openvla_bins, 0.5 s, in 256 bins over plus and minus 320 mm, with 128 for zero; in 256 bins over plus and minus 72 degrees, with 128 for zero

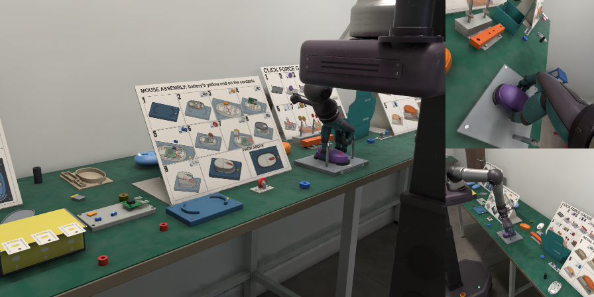R 337 16 1275, 0 97 26, 76 -17 63, 53, tips 15 12 124, 24 80 125, 6 79 125, -10 43 56, -22 42 51. Base. Camera 1187, 1 -96 -27

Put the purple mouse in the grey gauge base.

128 128 128 128 128 128 194 128 123 128 128 133 128 128 133 128 128 127 131 128 127 130 128 128 128
